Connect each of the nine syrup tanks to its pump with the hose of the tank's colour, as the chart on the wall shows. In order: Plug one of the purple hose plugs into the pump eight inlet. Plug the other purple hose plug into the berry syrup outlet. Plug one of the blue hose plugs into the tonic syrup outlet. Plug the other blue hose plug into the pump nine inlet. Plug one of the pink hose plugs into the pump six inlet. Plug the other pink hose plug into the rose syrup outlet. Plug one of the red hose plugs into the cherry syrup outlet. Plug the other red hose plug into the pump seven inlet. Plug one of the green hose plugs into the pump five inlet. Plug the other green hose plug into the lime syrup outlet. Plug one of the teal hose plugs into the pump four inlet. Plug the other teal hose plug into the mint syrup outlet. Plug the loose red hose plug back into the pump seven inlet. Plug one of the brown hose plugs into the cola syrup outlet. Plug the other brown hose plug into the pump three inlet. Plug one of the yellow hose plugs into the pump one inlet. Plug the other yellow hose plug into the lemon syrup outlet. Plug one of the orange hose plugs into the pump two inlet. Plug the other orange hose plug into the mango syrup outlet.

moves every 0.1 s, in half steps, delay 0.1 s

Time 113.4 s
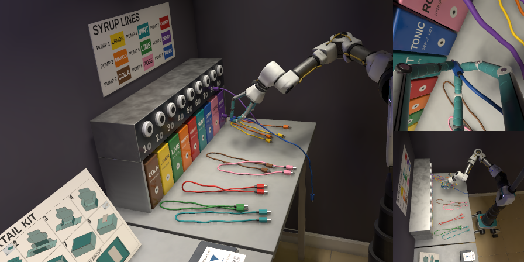C524 R528668655440574530565567464011t500485697i508505698m490505698e655599668

R436586539531488552500
R440574535524490537500
R446556531e472556490
R461534522
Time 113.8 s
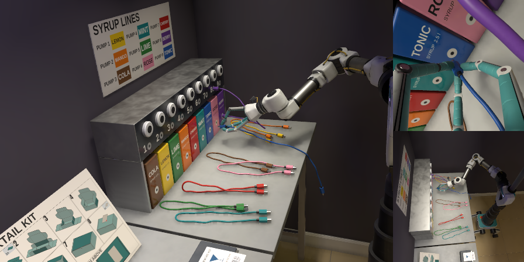C524 R516680662420549536544587479011t500485697i508505698m490505698e654616668

R477516513
hold
hold
R498498498
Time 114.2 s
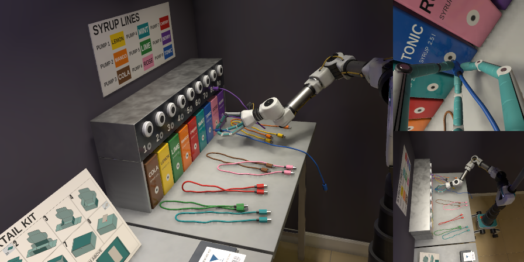C524 R511684665417544535540590483011t500485697i508505698m490505698e650620667

hold
hold
hold
hold
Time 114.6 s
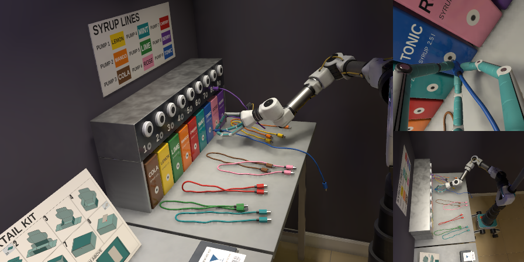C524 R510684665417544535540590483011t500485697i508505698m490505698e650620667

Ri470481483m532483484
hold
hold
hold
